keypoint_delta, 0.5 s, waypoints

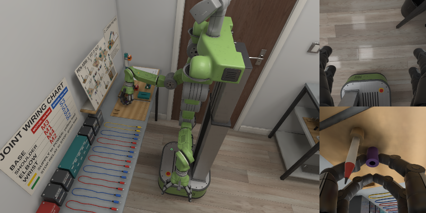R -231 1060 1087, -18 93 -33, 87 0 -49, 13, tips 18 -15 146, 18 15 146, -18 6 143, -18 -6 143. L 132 1060 396, -8 94 -34, -97 0 24, 126, tips 18 74 147, 18 -74 147, -18 -74 147, -18 74 147. Base. Camera 1082, 3 71 71, 100 -4 0

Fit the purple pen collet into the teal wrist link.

R515329535482494513454497518t500513495i500482493m500492496r500508496 L500500500 B500500500
